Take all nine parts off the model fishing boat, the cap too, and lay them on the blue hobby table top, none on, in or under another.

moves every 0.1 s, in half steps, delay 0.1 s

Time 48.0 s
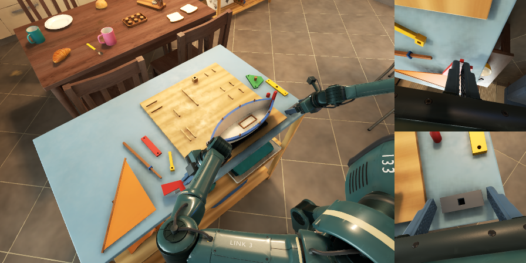C555 R604698423468582548581497559086e693632388 L481693329445582485542512410005e487626269

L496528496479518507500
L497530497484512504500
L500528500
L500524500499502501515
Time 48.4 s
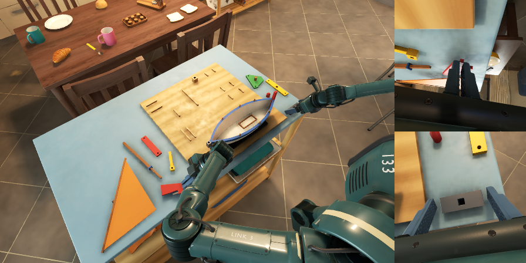C555 R604699423469582548581497559086e693632388 L480699328439577480531500405005e489628274

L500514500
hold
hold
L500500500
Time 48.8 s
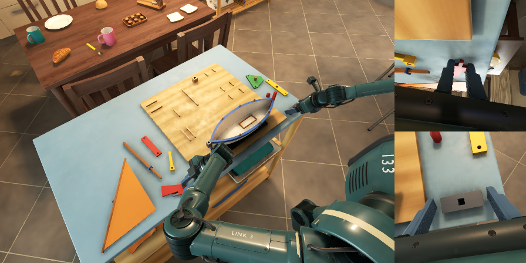C555 R604698423468582548581497559086e693632388 L480701328439577481531500405020e490629275

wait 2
R503480497 L506482500
R506458492 L511458500
R511432483 L516430490
R517414475 L519412476500500500540
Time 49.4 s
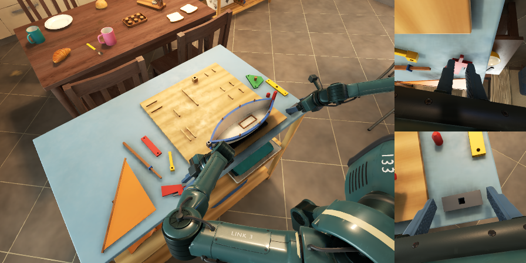C555 R605694422468582548581497559086e694630388 L482697328439577481531501405020e489628274

R520402469 L519402468500500500540e483444472
R520404466 L517402463500500500540e486430477
R517422472 L516420468497500500539e489430483
R513442479 L512442475e493442487
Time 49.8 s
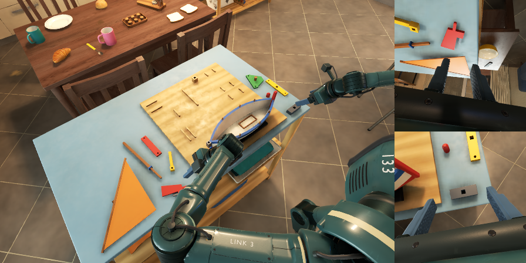C555 R608675416468582548581497559086e701621386 L486678322439577482530501405041e486617268

R507468490 L506470486
L500488494500498500500
hold
L500500500
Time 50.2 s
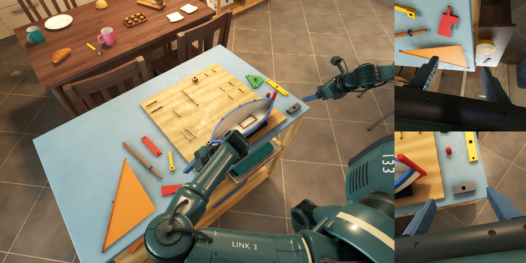C555 R610667413468582547581497559086e703618385 L487670319439577481530500405071e485609266

hold
hold
hold
hold
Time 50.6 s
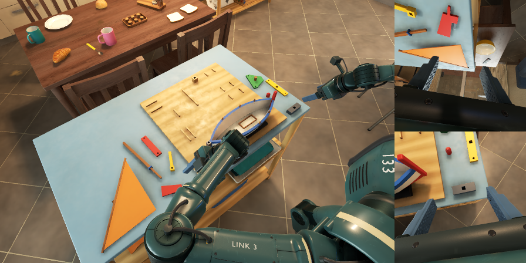C555 R610667413468582547581497559086e703618385 L487670319439577481531500405071e485609266

hold
hold
hold
hold
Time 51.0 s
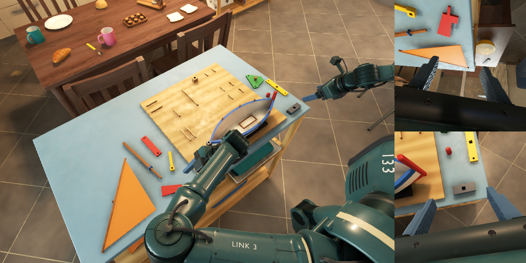C555 R610667413468582547581497559086e703618385 L487670319439577481531500405071e485609266

done
